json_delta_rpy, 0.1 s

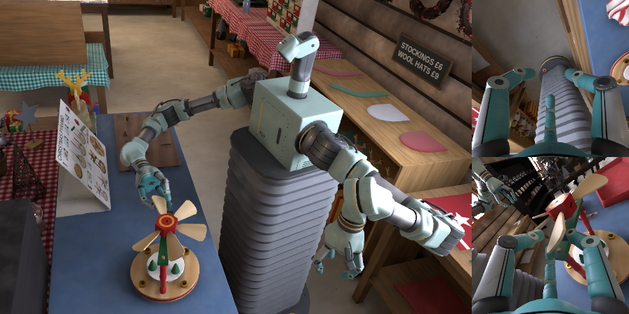R 500 45 233, -13 98 -14, 42 -7 -90, 24, tips 0 -20 146, 17 10 147, -17 10 146. L 223 494 310, 1 -1 -100, 99 -11 1, 55, tips 0 36 147, 31 -18 147, -30 -18 147. Base. Camera 798 874 1066, -44 -68 -59, -87 48 10

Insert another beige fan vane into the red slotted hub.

{"right": {"position": {"x": -9.5, "y": 9.0, "z": 0.5}, "rotation": {"roll": -1.2, "pitch": 2.6, "yaw": -0.5}}, "left": {"grip": 0.38}}
